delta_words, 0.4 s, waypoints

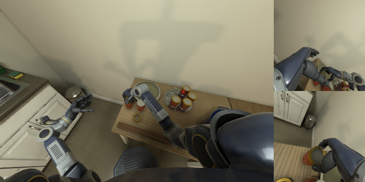R -67 638 404, 1 100 0, -76 1 65, 63, tips 14 8 124, 24 86 125, 6 86 125, -10 43 56, -22 42 51. L -286 487 290, 92 7 40, 40 0 -92, 96, tips 15 12 123, 21 -106 124, 4 -106 125, -12 -107 121, -27 -103 103. Base. Camera 742, 0 79 61, 100 0 0

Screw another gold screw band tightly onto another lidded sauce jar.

R down 2 cw 52 close 15t503535493i498481498m500484497r500499500l500500500 L right 0 tipaway 0t500500500i500501500m500501500r500500500l500498499 B500500501
